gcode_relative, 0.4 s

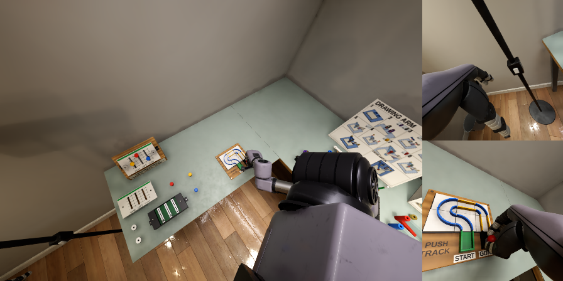R 165 -433 40, 0 0 -100, 50 -86 0, 13, tips 15 33 124, 22 60 125, 5 61 125, -12 43 56, -28 40 51. L 592 425 213, 0 0 -100, -100 0 0, 96, tips 15 12 123, 26 -105 124, 5 -106 125, -16 -106 122, -40 -102 103. Base. Camera 193 -55 882, 24 -40 -88, -86 -52 0

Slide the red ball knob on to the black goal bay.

T1 G91 G1 X1.5 Y-0.3 Z-0.1 A0.0 B0.0 C0.0 S0.0
T1 M100 (thumb) 0.6 -1.5 -0.1
